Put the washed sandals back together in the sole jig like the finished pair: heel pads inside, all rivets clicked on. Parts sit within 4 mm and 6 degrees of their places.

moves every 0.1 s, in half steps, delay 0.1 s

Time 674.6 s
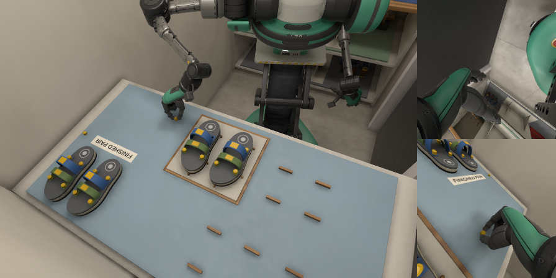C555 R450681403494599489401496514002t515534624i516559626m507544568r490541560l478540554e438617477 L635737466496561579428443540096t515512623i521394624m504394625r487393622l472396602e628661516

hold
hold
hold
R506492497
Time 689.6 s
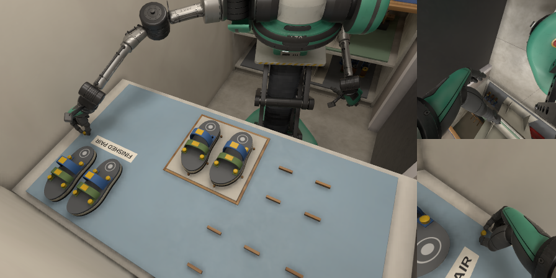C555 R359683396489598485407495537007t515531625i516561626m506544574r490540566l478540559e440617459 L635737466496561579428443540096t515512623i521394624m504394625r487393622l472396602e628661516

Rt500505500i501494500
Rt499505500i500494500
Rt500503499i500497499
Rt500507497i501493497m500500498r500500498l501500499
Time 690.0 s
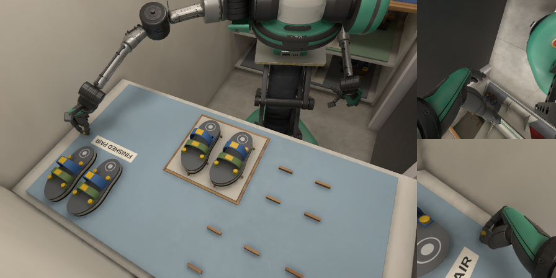C555 R359683396489598485407495537003t515533625i516558627m506544574r490540566l478540559e440617459 L635737466496561579428443540096t515512623i521394624m504394625r487393622l472396602e628661516

Rt500508497m500500497r500500497l501500497
Rt500510497i501492497m500500497
Rm500500497r500500497l500500498
Ri501492498m500500497r500500497l500500498
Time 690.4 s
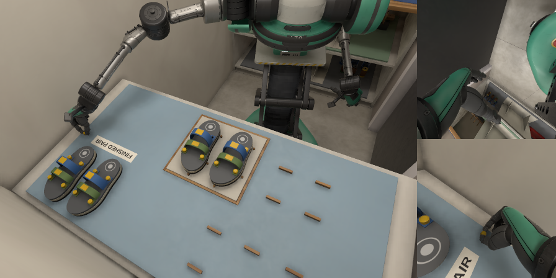C555 R359683396489598485407495537003t515533624i516557625m506544571r490540563l479540556e440617459 L635737466496561579428443540096t515512623i521394624m504394625r487393622l472396602e628661516

Rm500500497l500500498
Rm500500497r500500497l500501498
R500500502
R498498502m500500497r500501498l500501498
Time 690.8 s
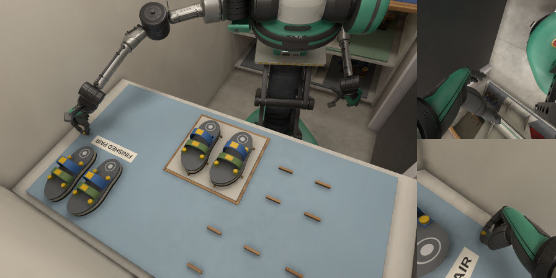C555 R359683396489598486407495537003t515533624i516558626m506544567r490540559l479540554e440617459 L635737466496561579428443540096t515512623i521394624m504394625r487393622l472396602e628661516

R498494502t501508498i501493497
R500492500t501506499i501495498m500500499r499502500
Rm500500501l500500501
Rm500500502r500500501
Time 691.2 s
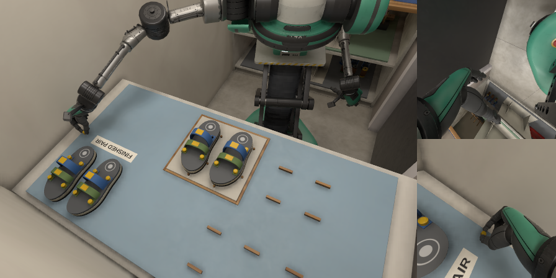C555 R358682397489598486407495537003t515533625i516558626m506544566r490542559l478541553e440617460 L635737466496561579428443540096t515512623i521394624m504394625r487393622l472396602e628661516

Rr500500501l500499502
hold
R504498500
R516496500
R530496502
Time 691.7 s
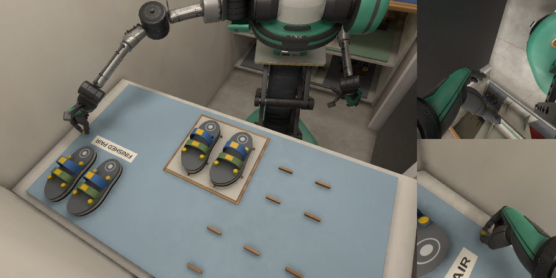C555 R360682397489598486407495537003t515534625i516558626m506544567r490542560l478540555e439617461 L635737465496561579428443540096t515512623i521394624m504394625r487393622l472396602e628661516

R548496506
R562496507e492492549
R568498506500498500500e495496546
R570502504
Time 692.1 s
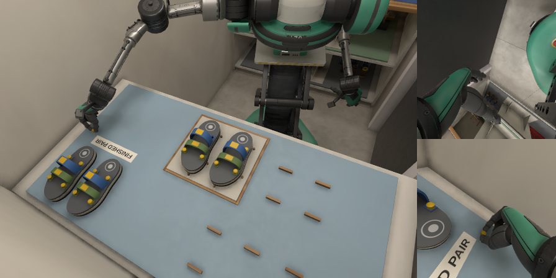C555 R372681398488598485407494536003t515534625i516558626m506544567r490542560l478540555e438616471 L635737466496561579428443540096t515512623i521394624m504394625r487393622l472396602e628661516

R568502504500498498500t501507498i501493498r500500501
R566500504498498498500i501492498r500499500
R564496504t501508498m500500499r500500499l501501499
R564496504500498498500t501508498i501491497
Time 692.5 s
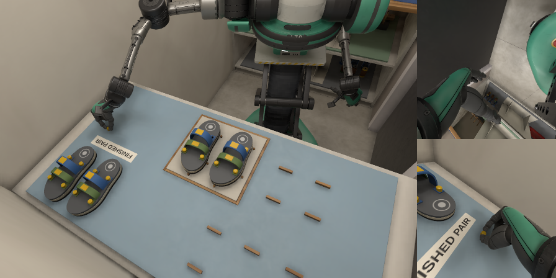C555 R386681399488598484407495535000t516538623i517553624m506544567r490541560l478540554e438617478 L635737465496561579428443540096t515512623i521394624m504394625r487393622l472396602e628661516

R566498504t500504499m500500498r500501498l500501498
R566500504500498500500
R564498504500496500500t499498501i499503502m500499508r500498507l500498506
R564496502t500501501i500500502r500498508
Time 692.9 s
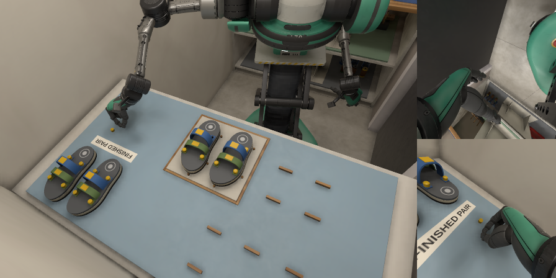C555 R400680399488598484406494534000t515539623i517553624m507544567r490541560l478540554e438618482 L635737466496561579428443540096t515512623i521394624m504394625r487393622l472396602e628661516

R564498504500498498500t500502501
R566502506t500504500i501497499
R566504504498498500500t500501500i501496499
R568502502t500506498i501492497m500500499r500500499l501500499
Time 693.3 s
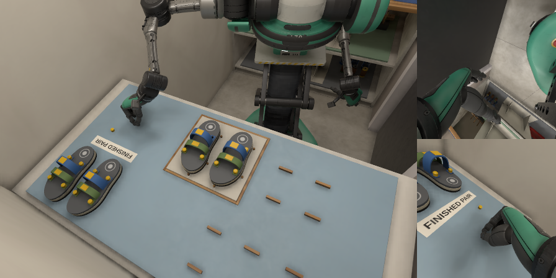C555 R414680400489598483406495532000t515540625i517553626m506543574r490540566l478539559e438619484 L635737466496561579428443540096t515512623i521394624m504394625r487393622l472396602e628661516

R568500502500498498500t500507497i501490497m500500497r500500497l501500497
R568498500
R570498502500498498500t501507498m500500497r500500497l501500497
R570500504500496500500m500500497r500500497l500500498
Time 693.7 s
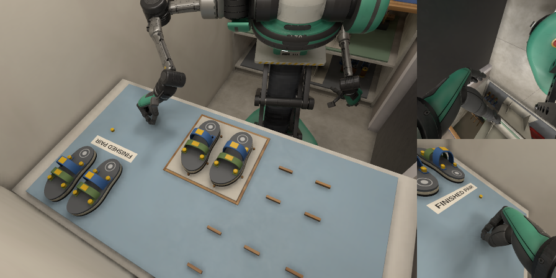C555 R429680401489598482405495531000t515540624i517550625m506544571r490540563l479539556e438619482 L635737466496561579428443540096t515512623i521394624m504394625r487393622l472396602e628661516

R566502504m500500497r500500497l500500498
R562504503500498500500i501493498m500500497r500500497l500501498
R562502501i501494498m500500497r500501498e497488475
R562500501498498498500t501507498i501496498m500501498l500501499e500486470
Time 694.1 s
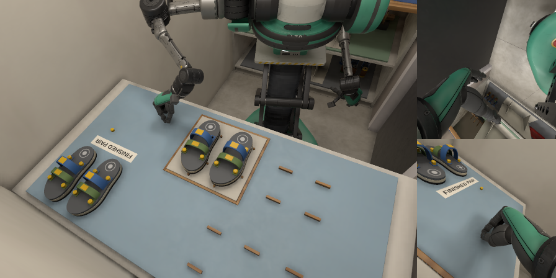C555 R443681401489598482405495530000t515539625i517550625m507544567r490540559l479540554e438618478 L635737466496561579428443540096t515512623i521394624m504394625r487393622l472396602e628661516

R552500500t501506499i501497499m500500501r500501501l500500501
R540502503i500497499m500500503r500501502l500500502
R522500501t500504499i499500500m500499504r500500503l500499503
Ri499501500m500500504r500499504l500499503
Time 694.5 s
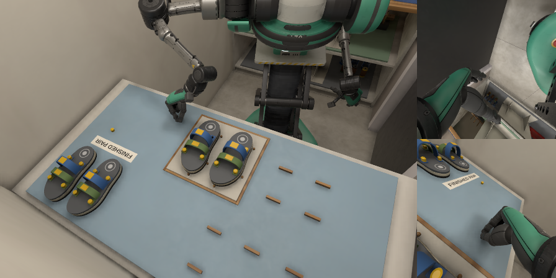C555 R452681402490598481404496529000t515539625i517550625m506544569r490541561l479540555e438616473 L635737465496561579428443540096t515512623i521394624m504394625r487393622l472396602e628661516

Rt501508498i501496499m500500503l500500503
Rt501509498i501493498m500500501r499500500l500501500
Rt501508498i501495498m500500499r500501498
Ri501494498m500500498
